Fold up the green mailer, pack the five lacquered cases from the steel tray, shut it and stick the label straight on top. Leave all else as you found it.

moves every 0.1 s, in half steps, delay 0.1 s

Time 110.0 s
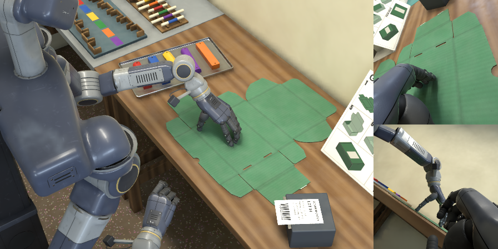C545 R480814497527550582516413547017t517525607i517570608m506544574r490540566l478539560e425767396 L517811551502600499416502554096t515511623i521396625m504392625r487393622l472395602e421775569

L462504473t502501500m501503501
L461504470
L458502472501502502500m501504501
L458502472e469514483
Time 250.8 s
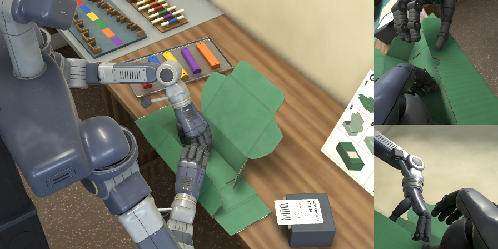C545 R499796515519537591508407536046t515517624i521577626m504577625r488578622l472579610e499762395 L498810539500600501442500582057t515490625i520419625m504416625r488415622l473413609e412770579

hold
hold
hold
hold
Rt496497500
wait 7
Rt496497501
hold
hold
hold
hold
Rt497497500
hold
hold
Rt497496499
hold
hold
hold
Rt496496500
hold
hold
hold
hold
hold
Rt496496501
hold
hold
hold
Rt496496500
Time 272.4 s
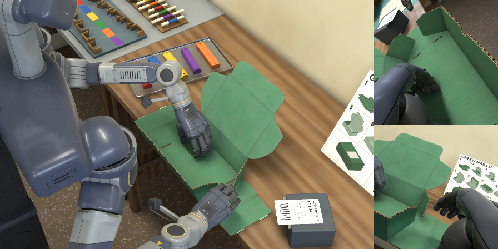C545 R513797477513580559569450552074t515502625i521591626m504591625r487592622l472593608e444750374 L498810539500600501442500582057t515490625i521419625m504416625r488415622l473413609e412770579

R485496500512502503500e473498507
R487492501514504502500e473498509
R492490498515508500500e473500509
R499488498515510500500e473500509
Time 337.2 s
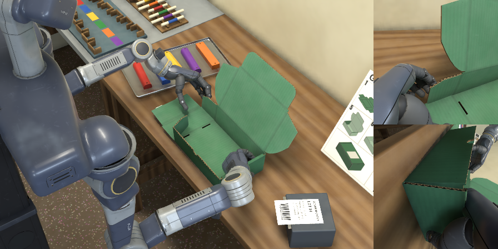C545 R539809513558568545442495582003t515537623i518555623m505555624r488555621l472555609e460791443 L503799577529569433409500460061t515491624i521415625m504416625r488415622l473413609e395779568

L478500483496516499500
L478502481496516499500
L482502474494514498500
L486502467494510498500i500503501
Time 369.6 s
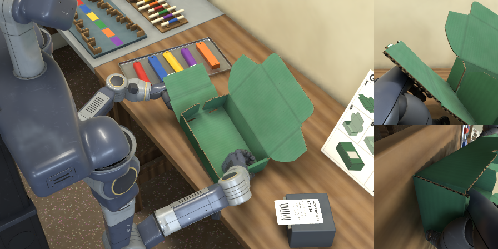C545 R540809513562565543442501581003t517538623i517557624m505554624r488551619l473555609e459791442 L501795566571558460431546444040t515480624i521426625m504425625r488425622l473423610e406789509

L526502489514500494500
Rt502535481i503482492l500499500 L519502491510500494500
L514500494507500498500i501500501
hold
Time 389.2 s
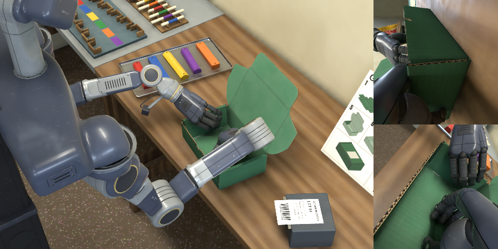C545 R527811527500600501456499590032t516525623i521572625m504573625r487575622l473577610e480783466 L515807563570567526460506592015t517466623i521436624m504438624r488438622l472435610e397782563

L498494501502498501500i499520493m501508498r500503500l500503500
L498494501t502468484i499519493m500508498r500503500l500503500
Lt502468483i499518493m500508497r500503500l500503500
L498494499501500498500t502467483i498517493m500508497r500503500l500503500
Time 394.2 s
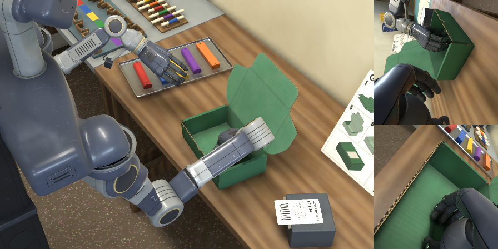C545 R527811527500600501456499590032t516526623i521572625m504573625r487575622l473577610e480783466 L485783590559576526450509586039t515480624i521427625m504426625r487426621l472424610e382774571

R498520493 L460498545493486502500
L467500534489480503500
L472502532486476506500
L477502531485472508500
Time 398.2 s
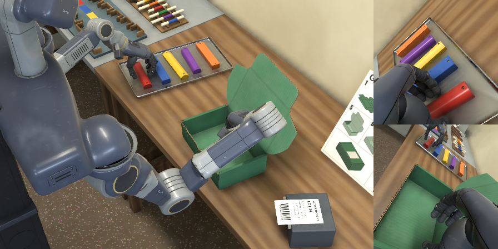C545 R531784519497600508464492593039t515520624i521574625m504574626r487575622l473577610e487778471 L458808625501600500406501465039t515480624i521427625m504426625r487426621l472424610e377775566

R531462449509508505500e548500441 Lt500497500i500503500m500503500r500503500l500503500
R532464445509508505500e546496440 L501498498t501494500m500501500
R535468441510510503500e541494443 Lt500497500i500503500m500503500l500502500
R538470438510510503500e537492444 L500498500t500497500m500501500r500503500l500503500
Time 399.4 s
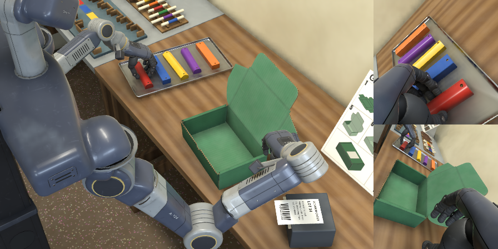C545 R550769488495597525481474595039t515520624i521574625m504574626r487575622l473577610e505775442 L458809625500600500406500465025t516471624i521431625m504431625r487434622l472433610e378776567

Lt501483495i500513497
hold
R499500498
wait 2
R497498497
R495498496
hold
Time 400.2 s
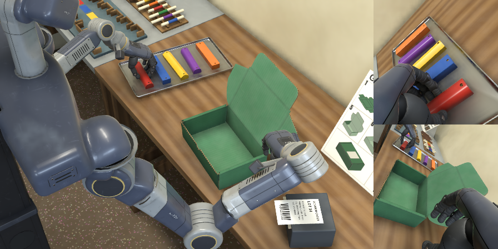C545 R550769488495597525481474595039t515520624i521574625m504574626r487575622l473577610e505775442 L458809625500600500406500465024t516471624i521432626m504432625r488434621l472435610e378775567

hold
hold
L499484498
L499466498
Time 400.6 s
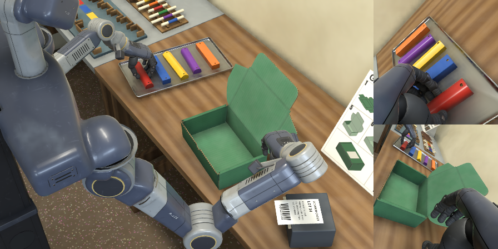C545 R550769488495597525481474595039t515520624i521574625m504574626r487575622l473577610e505775442 L458809625500600500406500465024t516471624i521432625m504432625r488434621l472435610e378775567

L501454496500502500500t500483495i500512497m500505499l500502500
L506450487500506500500t500495499
L522446467500510500500t500497500i500502500m500503500l500502500
L538450446500514500500t499512505i500496503m500502502r499503501e505486520
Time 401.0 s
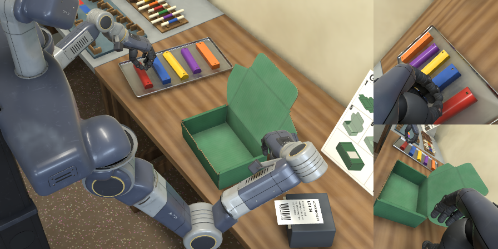C545 R550769488495597525481474595039t515520624i521574625m504574626r487575622l473577610e505775442 L459799623500600500405500468000t516455620i521443623m504437624r488437621l472436610e377773570

L546458434500516500500e509488519
L550466427500516500500t500504502i500498501m500499501e518494516
L552474427500514500500t500504501i500499500m500501500e523498515
L553478432500512500500e527496516
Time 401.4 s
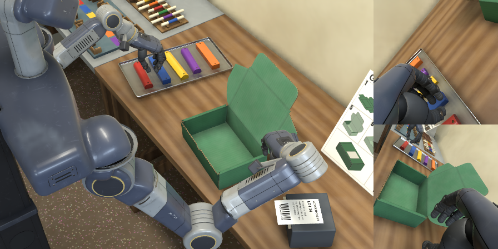C545 R550769488495597525481474595039t515520624i521574625m504574626r487575622l473577610e505775442 L469791608500600500402500479009t515463624i521440625m504438625r487439622l472437610e380771573

L552480434500510500500e531496517
L554482432500510500500e534496518
L555486430501512498500e538496519
L555490430499512498500e541496516
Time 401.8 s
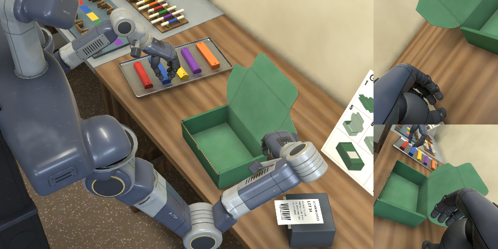C545 R550769488495597525481474595039t515520624i521574625m504574626r487575622l473577610e505775442 L480787595499600500401499486012t515466624i521439625m504439625r487439622l472437610e386770577

L555494430498512499500e546494515
L556498428500512500500e550494514
L559500423500512500500e555494511
L559500423500512500500e559492511
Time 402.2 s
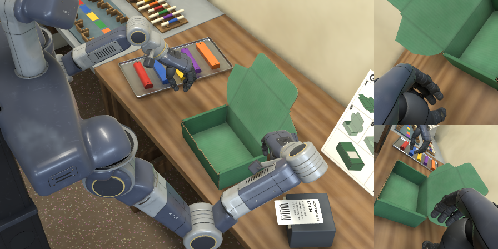C545 R550769488495597525481474595039t515520624i521574625m504574626r487575622l473577610e505775442 L492786580500600500400500496012t515466624i521439625m504440625r487439622l472437610e396769580

L553498432501512498500e554490509
L543498444501514498500
L530498459501522498500
L521498471500528500500
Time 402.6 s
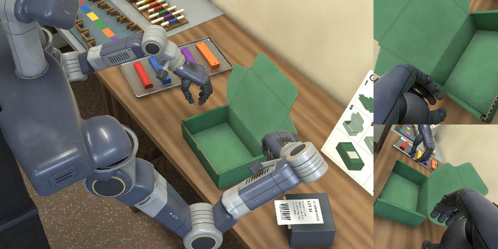C545 R550769488495597525481474595039t515520624i521574625m504574626r487575622l473577610e505775442 L504786564500600500400500508012t515466624i521439625m504440625r487439622l472437610e408767582

L517498476498530499500
L517500478498532499500
L514502479501532498500
L514502481501532498500
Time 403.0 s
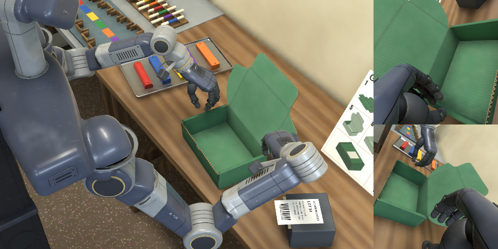C545 R550769488495597525481474595039t515520624i521574625m504574626r487575622l473577610e505775442 L508786558499600500405499531012t515466624i521439625m504440625r487439622l472437610e414764583

L514502481500532500500
L514502481500532500500
L511502484500532500500
L509502484498532499500
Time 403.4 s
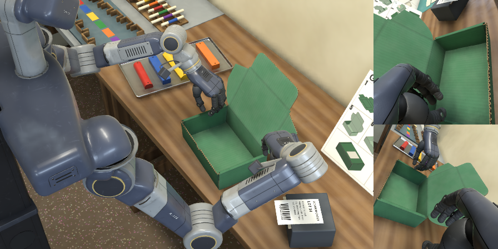C545 R550769488495597525481474595039t515520624i521574625m504574626r487575622l473577610e505775442 L512787554500600500415499553012t515466624i521439625m504440625r487439622l472437610e419761584

L508502486498532499500
L508504488500532500500e526482505
L505504489500532500500
L505504491500532500500
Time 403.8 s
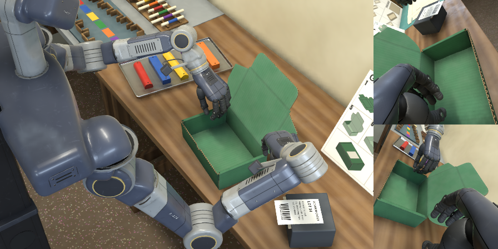C545 R550769488495597525481474595039t515520624i521574625m504574626r487575622l473577610e505775442 L514788551500600500431500572012t515466624i521439625m504440625r487439622l472437610e424758585

L504504493500532500500
L504504495500532500500
L501504496500528500500
L501504498500524500500
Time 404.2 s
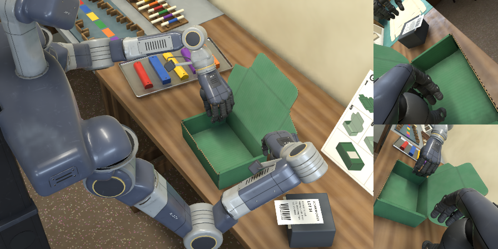C545 R550769488495597525481474595039t515520624i521574625m504574626r487575622l473577610e505775442 L515789550499600500450500587012t515466624i521439625m504440625r487439622l472437610e430756584

L499502498501520498500
L499500498501514498500
L498500499500506500500
hold
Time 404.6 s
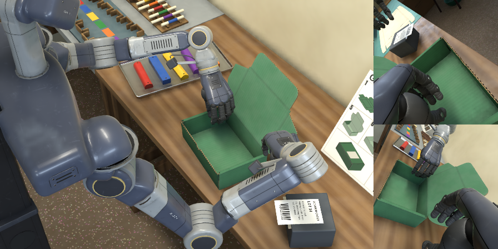C545 R550769488495597525481474595039t515520624i521574625m504574626r487575622l473577610e505775442 L515790550500600500462500592012t515466624i521439625m504440625r487439622l472437610e434754583

L498500499500500500500
hold
L496498501t500502500i500498500m500498500r500498500l500498500
L487496511500498500500
L479496523500494500500t500504500i500496500m500496500r500496500l500496500
L468494539500490500500t500504500m500496500r500496500e465502515
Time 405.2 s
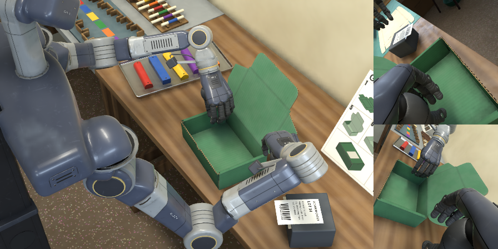C545 R550769488495597525481474595039t515520624i521574625m504574626r487575622l473577610e505775442 L515789550500600500462500592014t515467624i521438625m504439625r487439622l472436610e433754584

L457490550500488500500t500504500i500497500r500496500l500497500e453502518
L448492558500486500500t500505500i500496500m500496500r500495500l500496500e445506518
L445494563500484500500
L444498565500484500500t500505500i500495500m500495500r500495500l500495500
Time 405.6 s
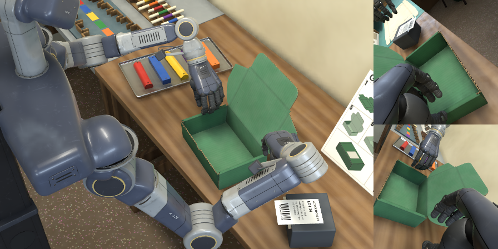C545 R550769488495597525481474595039t515520624i521574625m504574626r487575622l473577610e505775442 L506788561500600500453500589023t515472624i521434625m504434625r487433622l472432610e423755587

L446500566500486500500
L446504566500488500500t500505500i500495500m500495500r500495500l500495500
L444506565500488500500t500504500e451502505
L444506565500488500500e451500505
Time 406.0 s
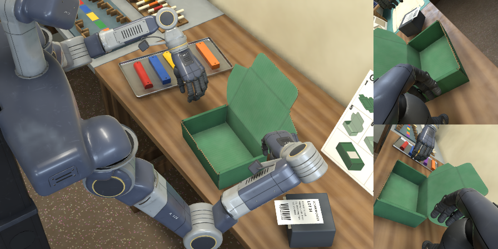C545 R550769488495597525481474595039t515520624i521574625m504574626r487575622l473577610e505775442 L495788576501600500444500583033t515477624i521429625m504429625r487428622l473426610e410758588

L443506569500486500500m500499500e456500502
L441508571500486500500e457500498
L438510574502488501500
L440512572502488501500
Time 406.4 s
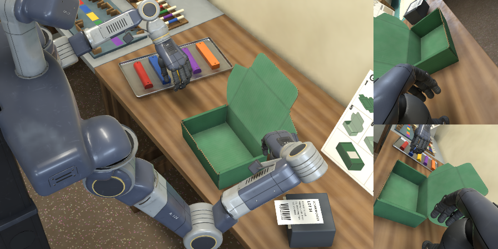C545 R550769488495597525481474595039t515520624i521574625m504574626r487575622l473577610e505775442 L483790592501600500436501577038t515480624i521427625m504426625r487426622l473424610e399759589

L444514567499486502500
L453512555499484502500
L463510544500480500500
L470508533501474498500
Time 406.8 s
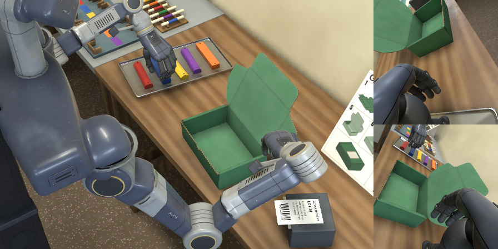C545 R550769488495597525481474595039t515520624i521574625m504574626r487575622l473577610e505775442 L471793607500600500428501569039t515480624i521427625m504426625r487426622l473424610e392759588

L475506528500468500500e470508487
L478506525502466501500
L479508523500464500500
L481508522501464498500
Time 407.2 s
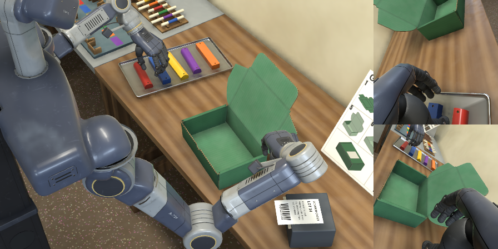C545 R550769488495597525481474595039t515520624i521574625m504574626r487575622l473577610e505775442 L466795613501600500416501554039t515480624i521427625m504426625r487426622l473424610e386761585

L481506522501466498500
L482506520500466500500
L482506518500466500500
L485506515500466500500
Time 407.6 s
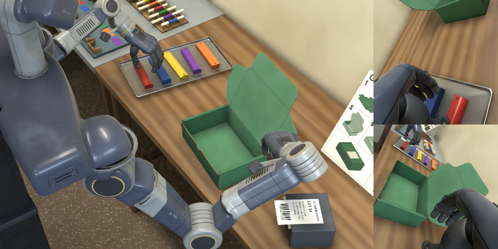C545 R550769488495597525481474595039t515520624i521574625m504574626r487575622l473577610e505775442 L462797619502600500404502527039t515480624i521427625m504426625r487426622l473424610e382766580

L485504515500466500500e485512481
L488504513501466498500e485512479
L488504511501466498500
L492504508500464500500
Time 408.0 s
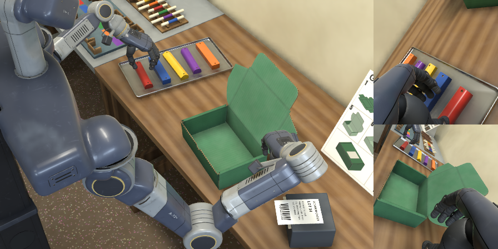C545 R550769488495597525481474595039t515520624i521574625m504574626r487575622l473577610e505775442 L459798623502600500400502501039t515480624i521427625m504426625r487426622l473424610e378769575

L492504506500466500500
L495504503500470500500
L498502501502474501500
L498500499502478501500
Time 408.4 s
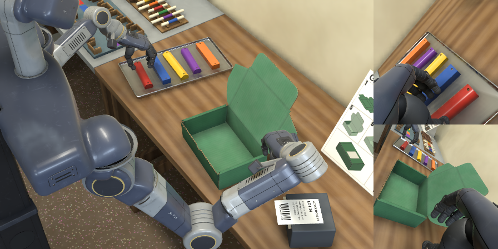C545 R550769488495597525481474595039t515520624i521574625m504574626r487575622l473577610e505775442 L458799625502600500402502478039t515480624i521427625m504426625r487426622l473424610e377773570

L498500499500484500500
hold
L499498498
hold
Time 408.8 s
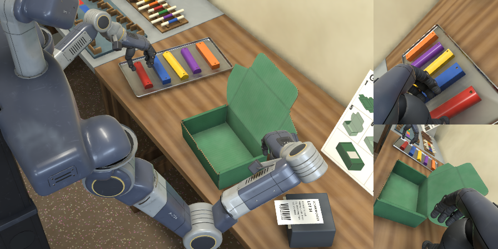C545 R550769488495597525481474595039t515520624i521574625m504574626r487575622l473577610e505775442 L458800625502600501407502464039t515480624i521427625m504426625r487426622l473424610e378774568

hold
L500504500t500499500m500501500r501501500
L500510500i500501500
L501516498r500501500
L502522499
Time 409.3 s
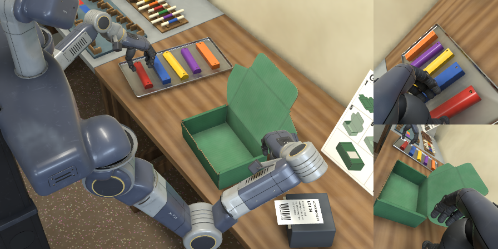C545 R550769488495597525481474595039t515520624i521574625m504574626r487575622l473577610e505775442 L458801625502600501407502464038t515480624i521427625m504427625r488426622l473424610e378775568

L502526501e500504494
L500528500e500504494
L498526499e502506492
L499522498e502506492
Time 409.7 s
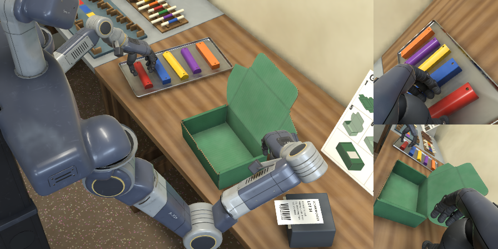C545 R550769488495597525481474595039t515520624i521574625m504574626r487575622l473577610e505775442 L458806625502600501407502464037t515479624i521427625m504427625r487427622l473424610e378776566

L499516498
L498512499
L498510499
Lt500498500i500502500m500502500r500503500l500503500
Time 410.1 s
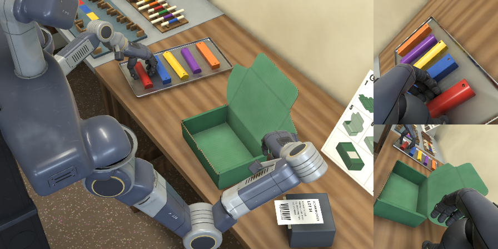C545 R550769488495597525481474595039t515520624i521574625m504574626r487575622l473577610e505775442 L458810625502600501407502464037t515479624i521427625m504427625r487427622l473424610e379777565

L500510500t500495500i500503500
L502508501t501487498i500507499m500504499
Lt502478495i500510498m500506498
Lt501480495r500503500l500503500
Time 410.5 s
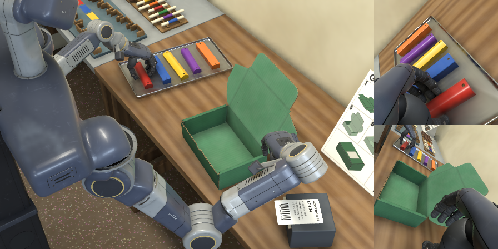C545 R550769488495597525481474595039t515520624i521574625m504574626r487575622l473577610e505775442 L458810625502600501407502464033t515478624i521431625m504430625r487429622l473427610e379776565

L501508498t501483496i499509498m500505499r500506500l500506500
Lt501483495i499510497m500505499
Lt502482495i499512497m500506499r501504499l500505500
Lt502481495m500506499r501504499
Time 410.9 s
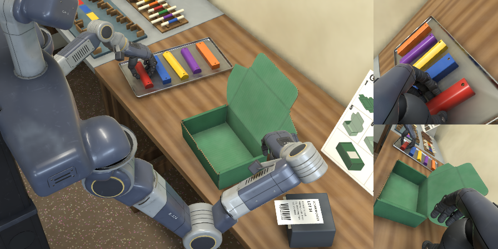C545 R550769488495597525481474595039t515520624i521574625m504574626r487575622l473577610e505775442 L458810626502600501407502464025t515472623i521432625m504432625r487432622l473432610e379777565

hold
Lt501481494m500506498r500503499
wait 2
L499504498
L499500498
L501496498
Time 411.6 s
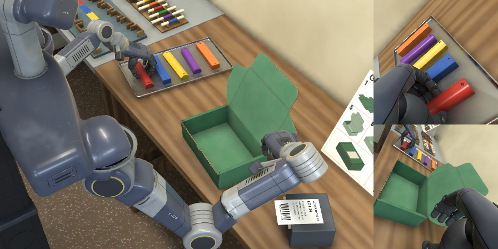C545 R550769488495597525481474595039t515520624i521574625m504574626r487575622l473577610e505775442 L458810626502600501407502464024t515472623i520433625m504433625r487433622l473434610e379777565

L499490496
L499484498
L499482498
L501480498
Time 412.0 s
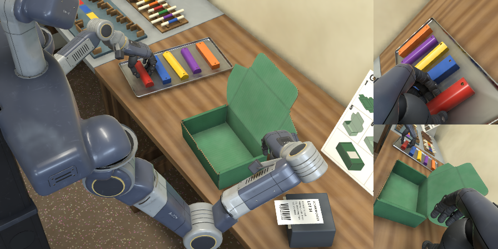C545 R550769488495597525481474595039t515520624i521574625m504574626r487575622l473577610e505775442 L458808626502600501407502464024t516472623i520433625m504433625r487433622l473434610e379777565

L501478498
L498478499
L498480499
L499486498
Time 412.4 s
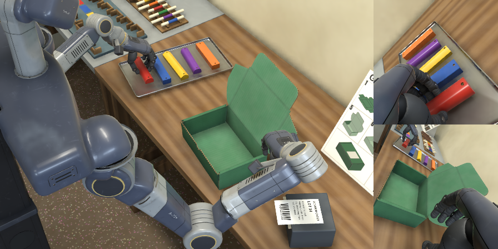C545 R550769488495597525481474595039t515520624i521574625m504574626r487575622l473577610e505775442 L458804626502600501407502464024t516472623i520433625m504433625r487433622l473434610e378775567

hold
hold
hold
L505494489500502500500
L512488479500504500500
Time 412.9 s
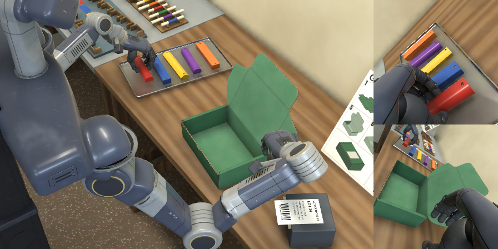C545 R550769488495597525481474595039t515520624i521574625m504574626r487575622l473577610e505775442 L459803625502600501407502464024t516472623i520433625m504433625r487433622l473434610e378775567

L522482465500508500500
L530476454500510500500e505498505
L536474448500512500500e506496510
L538474446500514500500e509496511
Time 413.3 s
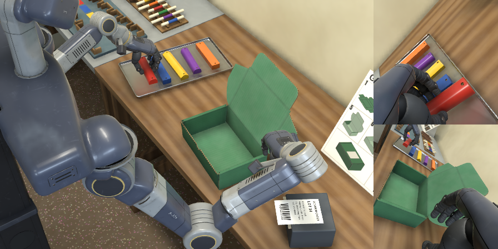C545 R550769488495597525481474595039t515520624i521574625m504574626r487575622l473577610e505775442 L464798617502600501405502470024t516472623i520433625m504433625r487433622l473434610e379775568

L539476442500514500500e514498510
L539476442500512500500t500481494i500512497m501506498r500501500e516498511
L541478443500510500500e519498514
L543478444501510498500e522496517
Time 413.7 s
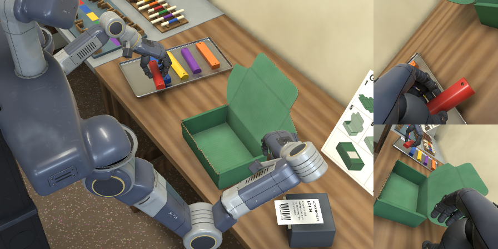C545 R550769488495597525481474595039t515520624i521574625m504574626r487575622l473577610e505775442 L473793605502600501402502480024t515472623i521433625m504433625r487433622l473434610e382775570

L545478442499512498500
L545480442498512499500
L543484442500510500500
L543490442500510500500
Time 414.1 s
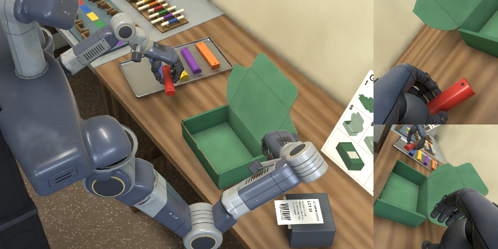C545 R550769488495597525481474595039t515520624i521574625m504574626r487575622l473577610e505775442 L483789592502600500401502488024t515472623i521433625m504433625r487433622l473434610e387774573

L547494438500510500500
L550496435501510498500e539492515
L550496433501512498500
L550496433500512500500
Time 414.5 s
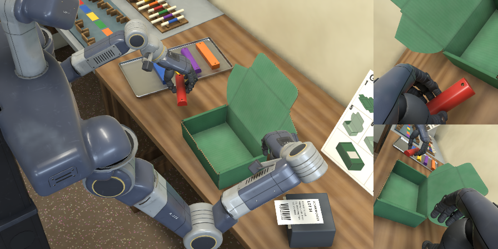C545 R550769488495597525481474595039t515520624i521574625m504574626r487575622l473577610e505775442 L493788579503600500400503496024t515472623i521433625m504433625r487433622l473434610e395773576

L547498438500510500500
L542498447501512498500
L532498459501516498500
L523498469500520500500
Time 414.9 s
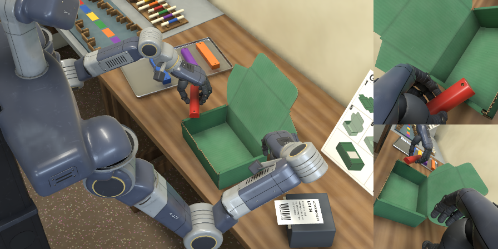C545 R550769488495597525481474595039t515520624i521574625m504574626r487575622l473577610e505775442 L503788566503600500400503505024t515472623i521433625m504433625r487433622l473434610e405771578

L520500474498526499500
L517500476499530498500e521482514
L515500477501530498500
L514500479500530500500
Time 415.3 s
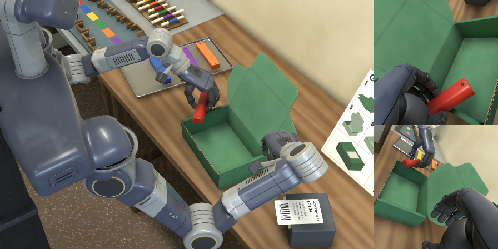C545 R550769488495597525481474595039t515520624i521574625m504574626r487575622l473577610e505775442 L508788560503600499403503525024t515472623i521433625m504433625r487433622l473434610e410768581

L515498477500530500500
L514500479500528500500
L514500481500528500500
L511500482500530500500
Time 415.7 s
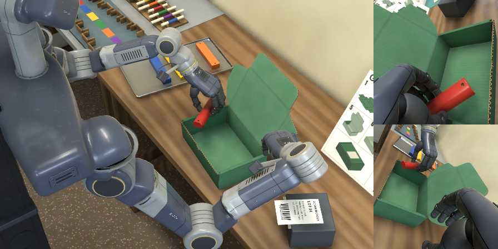C545 R550769488495597525481474595039t515520624i521574625m504574626r487575622l473577610e505775442 L511788556502600499410502543024t515472623i521433625m504433625r487433622l473434610e416765583

L511500484501530498500
L510502486499530498500
L508502488498530499500
L508502488500530500500
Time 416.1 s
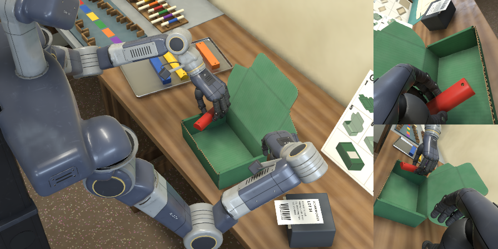C545 R550769488495597525481474595039t515520624i521574625m504574626r487575622l473577610e505775442 L514789552502600498424503565024t515472623i521433625m504433625r487433622l473434610e421762583

L507504490500530500500
L505504491500528500500e528480504
L502502492500528500500
L502502492500530500500
